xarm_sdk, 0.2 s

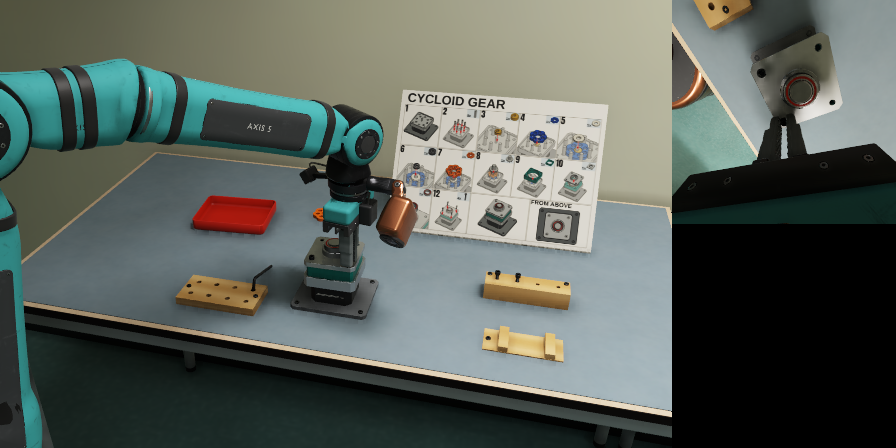R 505 -421 111, 0 0 -100, 96 -27 0, 9. Camera -499 -557 749, 86 14 -49, 15 -99 -1
arm.set_servo_cartesian([504.7, -421.2, 111.4, -179.7, -0.1, 74.6])
arm.set_gripper_position(70)

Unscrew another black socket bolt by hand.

arm.set_servo_cartesian([504.4, -420.4, 110.9, -179.9, 0.2, 107.6])
arm.set_gripper_position(0)
